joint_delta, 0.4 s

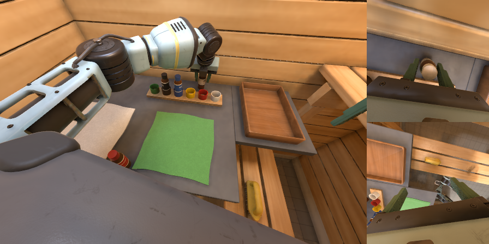R joints 149 58 -89 122 115 -102 -58, 400 -255 1022, 0 0 -100, -82 -57 0, 110. L joints 122 11 -92 53 75 -76 54, 728 116 853, 34 6 -94, 17 -99 0, 44. Torso joints 328. Base. Head 20 54. Camera 207 25 1218, 55 20 -81, 34 -94 0

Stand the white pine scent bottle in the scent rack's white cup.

L502501502501501497500456
